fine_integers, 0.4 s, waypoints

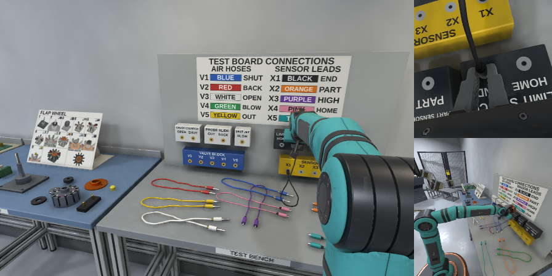R 848 -63 190, 77 -9 -63, 12 99 0, 13. Base. Camera -167 163 563, 93 14 -33, 14 -99 -1
84795,-6311,19007,1349,22551,-629,1271,0,0,0

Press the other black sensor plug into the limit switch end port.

84767,-6329,18946,1353,22572,-634,2771,2,0,0
